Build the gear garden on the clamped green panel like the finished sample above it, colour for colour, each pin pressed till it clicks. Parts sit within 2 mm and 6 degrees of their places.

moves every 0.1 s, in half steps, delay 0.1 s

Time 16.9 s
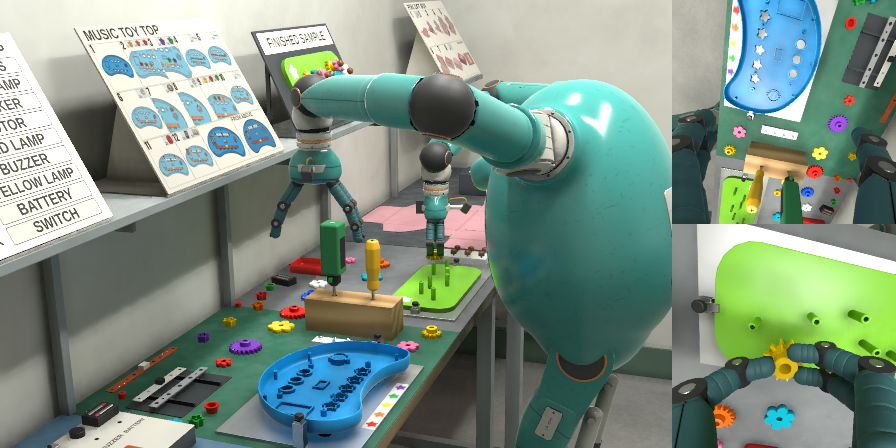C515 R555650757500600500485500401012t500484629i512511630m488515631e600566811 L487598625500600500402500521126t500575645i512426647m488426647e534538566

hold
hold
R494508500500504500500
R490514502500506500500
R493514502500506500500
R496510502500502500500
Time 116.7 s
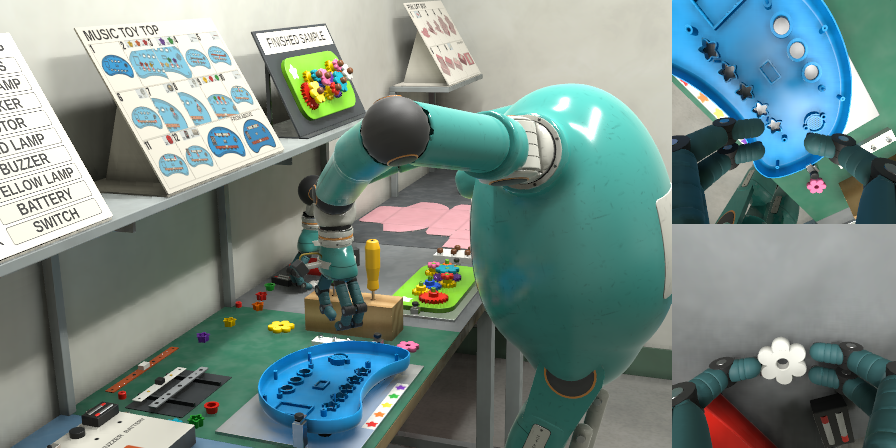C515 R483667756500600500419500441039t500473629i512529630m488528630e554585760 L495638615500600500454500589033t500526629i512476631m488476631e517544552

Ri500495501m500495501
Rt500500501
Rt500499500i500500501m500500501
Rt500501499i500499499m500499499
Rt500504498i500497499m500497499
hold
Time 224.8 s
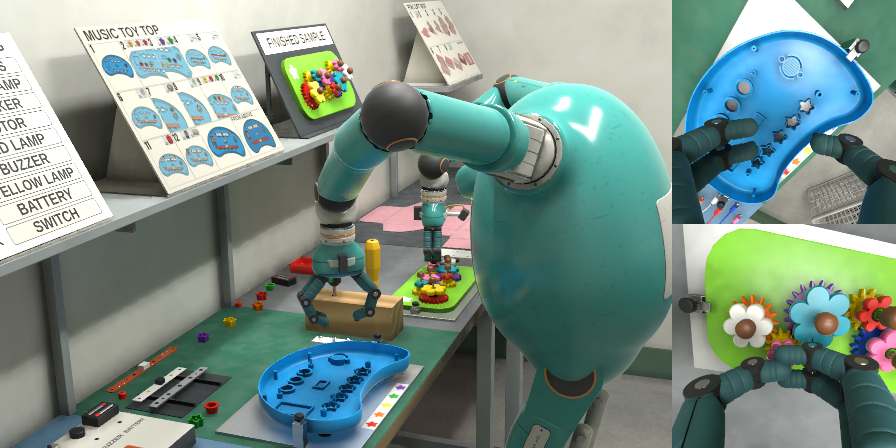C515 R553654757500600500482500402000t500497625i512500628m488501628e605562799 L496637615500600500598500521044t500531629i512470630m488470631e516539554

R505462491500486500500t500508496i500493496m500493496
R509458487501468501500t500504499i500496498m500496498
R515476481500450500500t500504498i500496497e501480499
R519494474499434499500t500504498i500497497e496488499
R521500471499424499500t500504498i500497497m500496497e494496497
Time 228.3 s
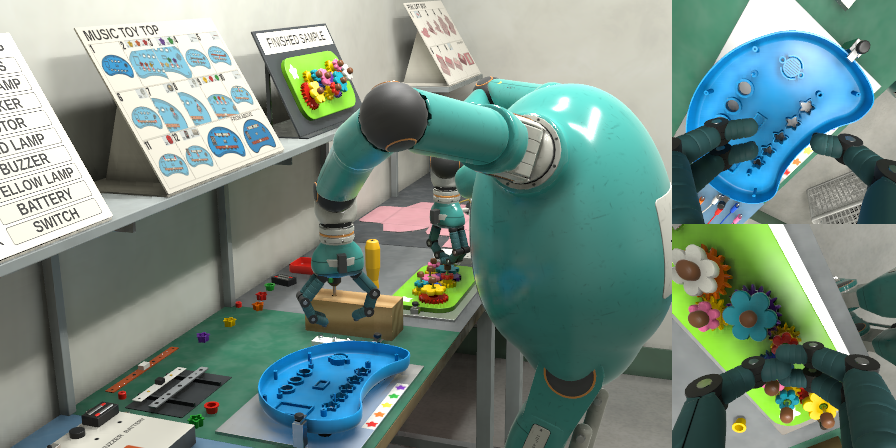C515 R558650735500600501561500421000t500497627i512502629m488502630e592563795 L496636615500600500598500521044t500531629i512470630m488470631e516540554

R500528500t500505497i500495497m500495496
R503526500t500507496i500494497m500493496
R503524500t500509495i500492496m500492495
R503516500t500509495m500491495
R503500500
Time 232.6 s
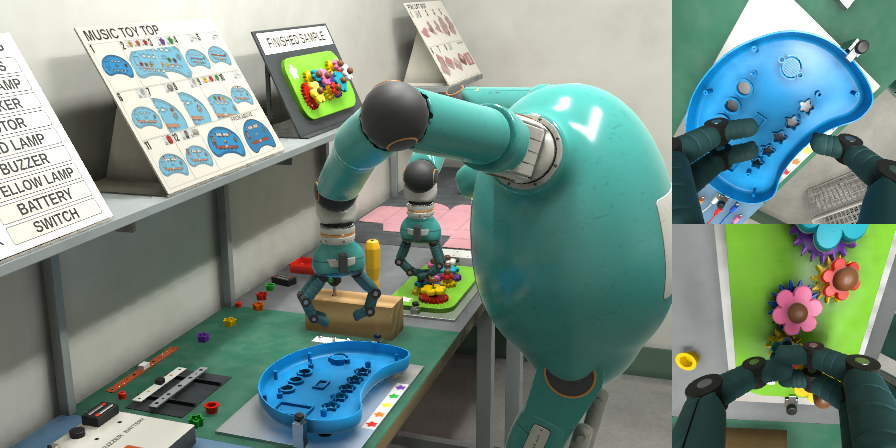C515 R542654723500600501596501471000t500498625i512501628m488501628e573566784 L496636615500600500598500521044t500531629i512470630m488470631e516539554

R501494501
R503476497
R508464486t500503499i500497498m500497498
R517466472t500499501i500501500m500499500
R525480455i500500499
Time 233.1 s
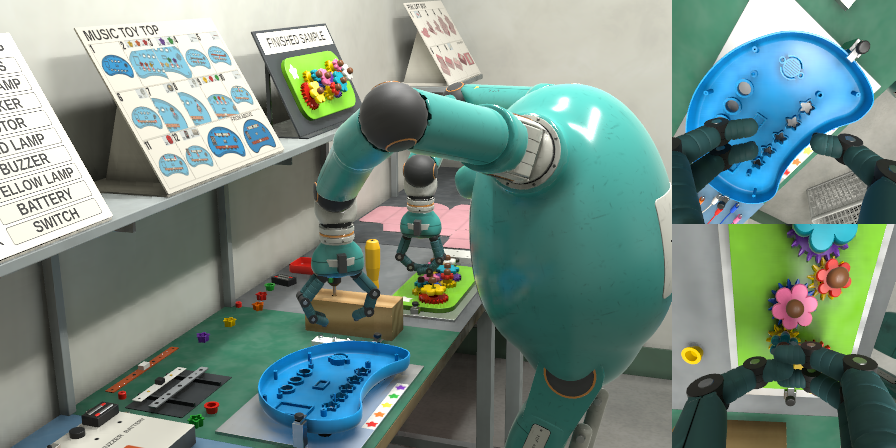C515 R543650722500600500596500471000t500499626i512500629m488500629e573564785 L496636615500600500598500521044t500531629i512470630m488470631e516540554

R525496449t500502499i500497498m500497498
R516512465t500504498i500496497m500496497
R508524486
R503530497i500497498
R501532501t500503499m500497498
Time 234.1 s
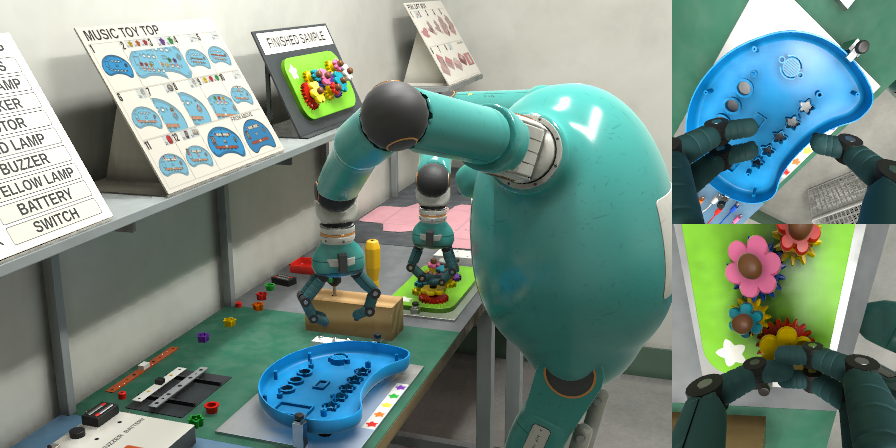C515 R547654713499600500596501471000t500499624i512501627m488501627e567568780 L496636615500600500598500521044t500531629i512470630m488470631e516539554

R501478499
R501462499t500503499i500496498m500496498
R501460499t500499502i500499500m500499500
R501478501t500499501
Ri500499499m500498499
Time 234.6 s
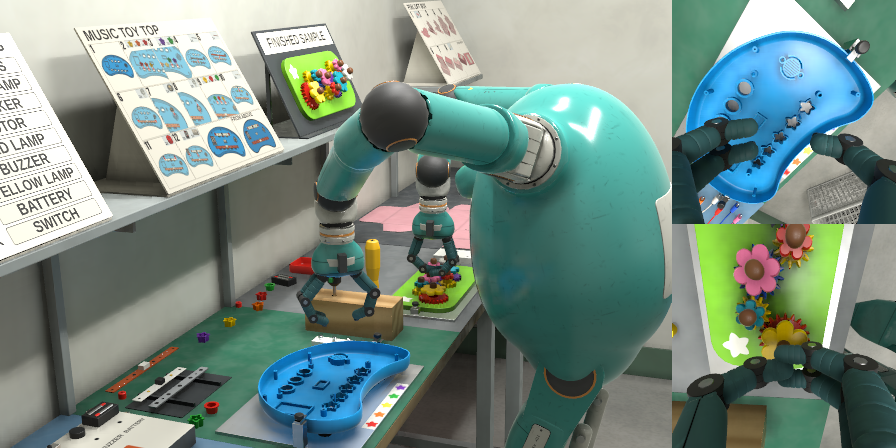C515 R548648712500600500596500471000t500499626i512501629m488501629e567564780 L496636615500600500598500521044t500531629i512470630m488470631e516540554

Rt500501500m500498499
Rm500498498
Rt500502499i500498498
hold
Rt500502499i500497498m500497498
Rt500503499
Rm500496498
Rt500502499m500497498
Rt500501500i500498499
Rm500498499
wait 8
R500480500t500499502i500500501m500500501
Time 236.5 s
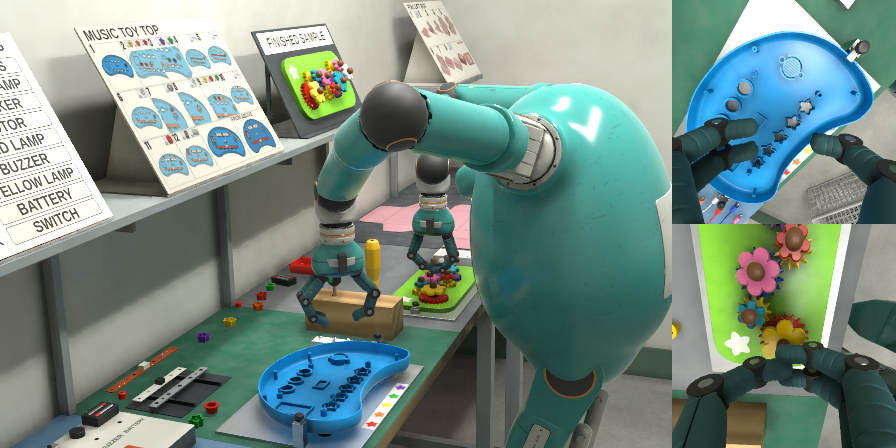C515 R548647712500600500596500471000t500498626i512501629m488501630e567564780 L496636615500600500598500521044t500531629i512470630m488470631e516539554

R500460503t500483515i500518514m500518514
R502456510t500453523i500550521m500550521
R506464520500502500500t500433516i500561516m500560516
R520480552500508500500i500551503m500550503
R533496585500514500500m500528496
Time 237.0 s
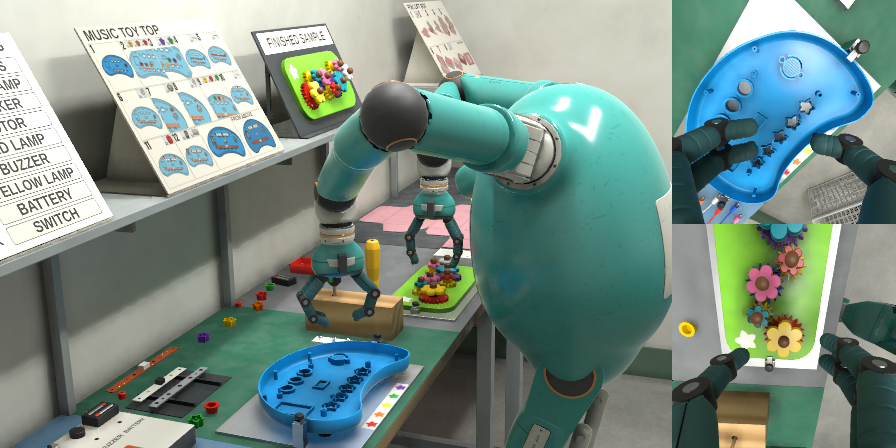C515 R549638716499600500595501470089t500446649i512552651m488552651e570557782 L496636615500600500598500521044t500531629i512470630m488470631e516539554

R545506610500522500500t500487497i500515496m500516496
R553506620500526500500m500508498
R559494625500528500500t500496499
R563482623500530500500
R567476613501526499500
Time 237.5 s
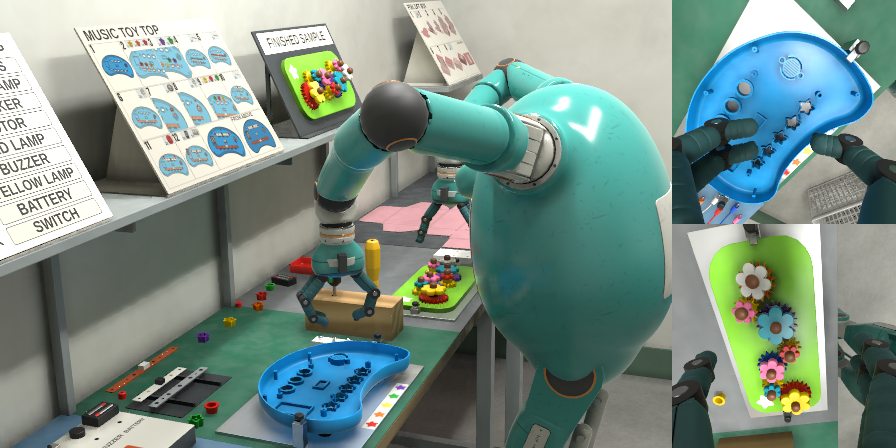C515 R563637747499600500586501449126t500425645i512573647m488574647e605552798 L496636615500600500598500521044t500531629i512470630m488470631e516539554

R566474599501522499500
R555480573501516499500
R537488545501510499500
R518494522
hold
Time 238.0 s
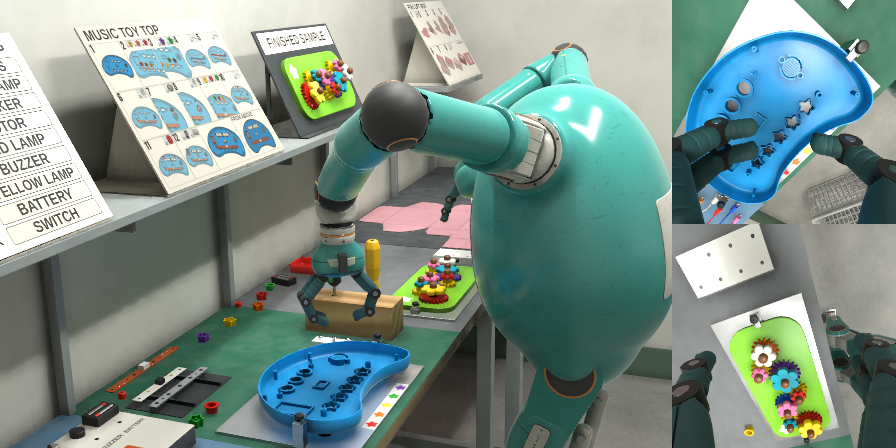C515 R577632767500600500577500436126t500424645i512573647m488574647e639544795 L496636615500600500598500521044t500531629i512470630m488470631e516539554

R499500501500500500500
hold
hold
hold
hold
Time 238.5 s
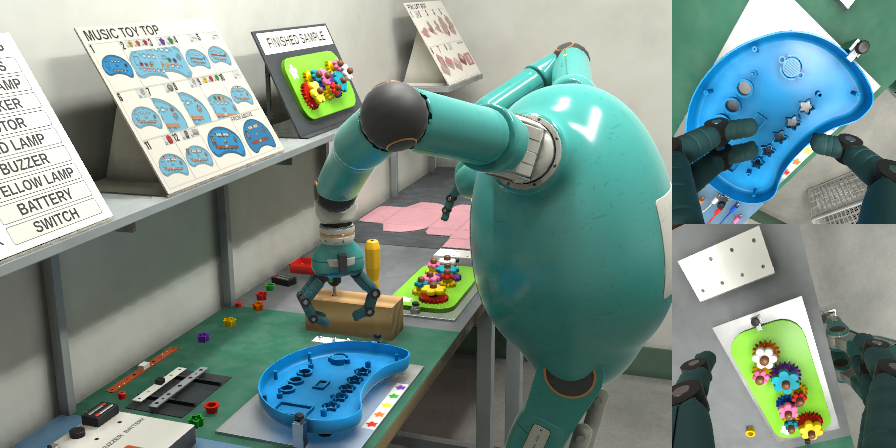C515 R577632768500600500577500436126t500424645i512573647m488574647e640543795 L496636615500600500598500521044t500531629i512470630m488470631e516539554

hold
hold
hold
hold
hold
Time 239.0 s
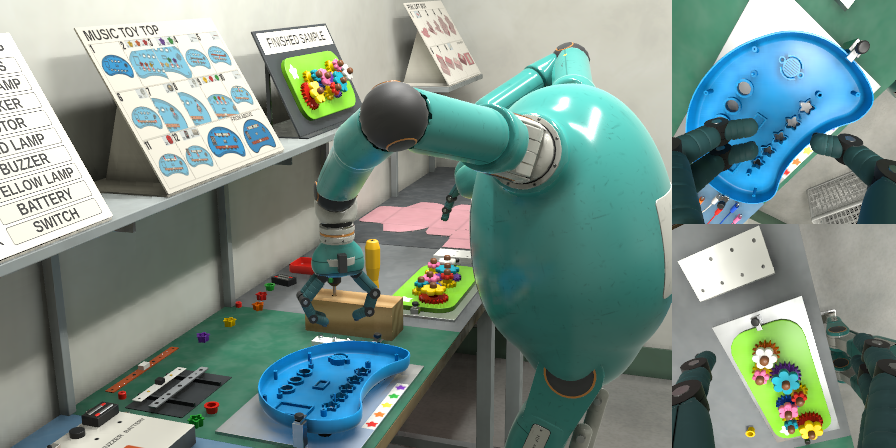C515 R577632768500600500577500436126t500424645i512573647m488574647e640543795 L496636615500600500598500521044t500531629i512470630m488470631e516539554

done
